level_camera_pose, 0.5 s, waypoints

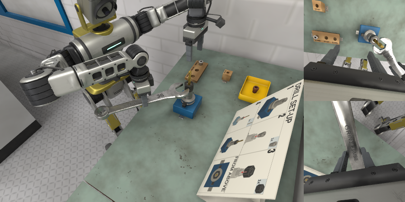R -84 563 519, -1 100 0, -26 0 96, 37. L 133 462 669, 3 100 -2, -59 0 -81, 78. Base. Camera 713, -7 74 67, 100 9 0
R479641380499600500474500596037 L533615417503600498441500419078 B500500500

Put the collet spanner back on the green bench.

R473640373497600500491499600027 L545618428521597485441500419078
